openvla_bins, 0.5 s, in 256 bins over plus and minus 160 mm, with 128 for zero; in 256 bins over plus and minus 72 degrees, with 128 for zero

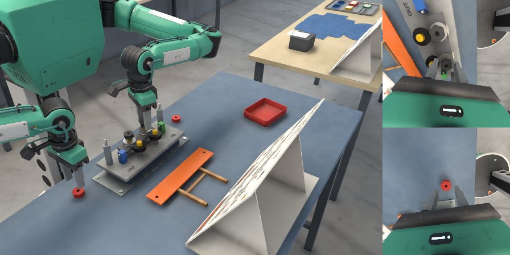R -321 143 933, 1 83 56, -81 -32 49, 42. L -146 -17 1067, 2 82 57, -51 -49 71, 40. Base. Camera 713, -1 -82 -57

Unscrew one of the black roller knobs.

128 128 128 128 128 128 98 128 128 129 128 124 125 80 128 128 128
